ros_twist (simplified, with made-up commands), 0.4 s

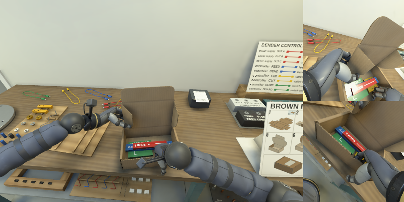R 428 -42 900, -9 -2 -100, 97 22 -9, 48, tips 15 15 125, 21 78 125, 4 79 125, -12 79 122, -27 81 109. L 568 94 1014, -2 -85 -53, -100 -1 5, 34, tips 13 -19 124, 21 -68 125, 4 -69 125, -13 -67 122, -28 -67 109. Base. Camera 134 0 1457, 80 -1 -61, -1 -100 0

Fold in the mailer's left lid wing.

right_twist: {linear: {x: 0.000, y: 0.000, z: 0.000}, angular: {x: 0.00, y: 0.00, z: 0.00}}
right_gripper: {position: 0.054}
right_thumb: {thumb_x: 0.000, thumb_y: 0.000, thumb_z: 0.000}
right_index: {index_x: 0.000, index_y: 0.000, index_z: 0.000}
right_middle: {middle_x: 0.000, middle_y: 0.000, middle_z: 0.000}
right_ring: {ring_x: 0.000, ring_y: 0.000, ring_z: 0.000}
right_little: {little_x: 0.000, little_y: 0.000, little_z: 0.000}
left_twist: {linear: {x: 0.012, y: -0.016, z: 0.000}, angular: {x: 0.00, y: 0.00, z: 0.00}}
left_gripper: {position: 0.002}
left_thumb: {thumb_x: 0.000, thumb_y: -0.023, thumb_z: -0.004}
left_index: {index_x: -0.001, index_y: 0.026, index_z: -0.006}
left_middle: {middle_x: 0.000, middle_y: 0.018, middle_z: -0.004}
left_ring: {ring_x: 0.002, ring_y: 0.004, ring_z: -0.002}
left_little: {little_x: 0.000, little_y: 0.014, little_z: 0.000}
cmd_vel: {linear: {x: 0.000, y: 0.000}, angular: {z: 0.000}}
